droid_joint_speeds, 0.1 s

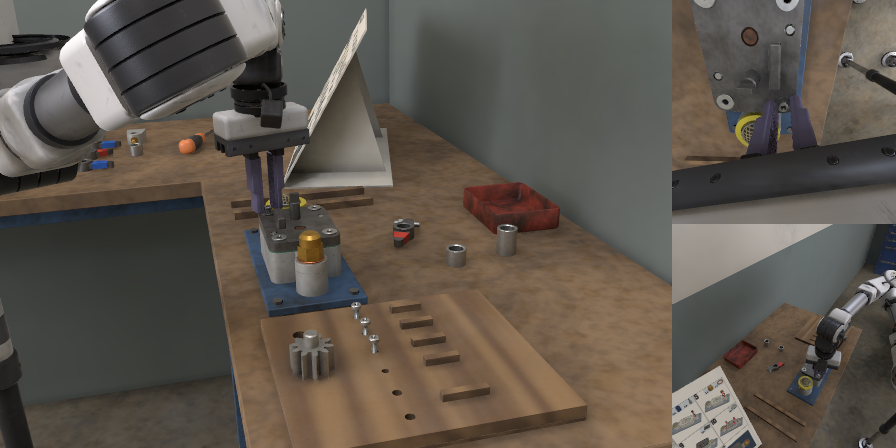R joints 67 109 -74 143 -66 84 154, 510 50 81, 0 0 -100, -97 -25 0, 15. Torso joints 480. Base. Camera 400 -822 383, 21 91 -36, 97 -24 -3

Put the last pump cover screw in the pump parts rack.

[0.00, 0.00, 0.00, 0.00, 0.00, 0.00, 0.00, 1.00, 0.000, 0.000, 0.000, 0.00]
